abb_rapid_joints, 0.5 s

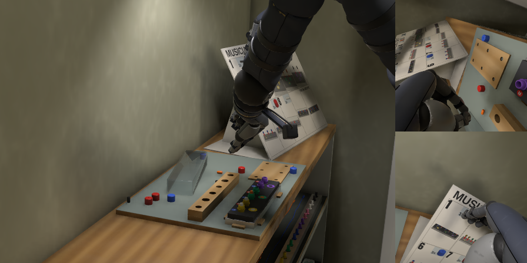R joints 106 9 -75 86 -112 99 -107, 550 47 259, 0 0 -100, 100 0 0, 96, tips 15 -12 123, 21 106 124, 4 106 125, -13 107 122, -28 104 102. L joints -16 136 -11 129 60 15 -5, 460 271 89, 58 4 -81, -13 99 -5, 0, tips 16 -42 124, 16 -54 125, 7 -44 67, -10 -41 60, -22 -41 54. Torso joints 580. Camera -274 1198 446, 65 -71 -27, -74 -68 3
T_ROB_R: MoveAbsJ [106.0,8.9,-75.4,86.3,-111.7,99.1,-107.1], vmax, fine, tool0;
T_ROB_R: g_MoveTo 96.0;
T_ROB_R: Set_thumb [14.9,-11.9,123.1];
T_ROB_R: Set_index [21.1,105.6,124.2];
T_ROB_R: Set_middle [3.9,106.2,125.3];
T_ROB_R: Set_ring [-12.6,106.7,121.6];
T_ROB_R: Set_little [-28.2,104.3,102.2];
T_ROB_L: MoveAbsJ [-16.3,135.6,-11.4,129.3,60.0,15.2,-4.6], vmax, fine, tool0;
T_ROB_L: g_MoveTo 0.0;
T_ROB_L: Set_thumb [15.6,-42.0,123.7];
T_ROB_L: Set_index [16.4,-53.6,124.9];
T_ROB_L: Set_middle [6.6,-44.1,67.5];
T_ROB_L: Set_ring [-9.6,-41.3,60.2];
T_ROB_L: Set_little [-21.7,-40.7,54.3];
Set_torso [579.9];

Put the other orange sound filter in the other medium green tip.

T_ROB_R: MoveAbsJ [105.9,9.0,-75.5,86.2,-111.7,99.0,-107.1], vmax, fine, tool0;
T_ROB_L: MoveAbsJ [-19.6,135.9,-7.2,127.9,64.4,13.3,-6.5], vmax, fine, tool0;
T_ROB_L: g_MoveTo 0.3;
T_ROB_L: Set_thumb [15.9,-45.3,122.8];
T_ROB_L: Set_index [17.0,-50.1,123.8];
T_ROB_L: Set_middle [6.5,-44.1,67.4];
T_ROB_L: Set_ring [-9.7,-41.0,60.6];
T_ROB_L: Set_little [-21.4,-40.2,54.7];
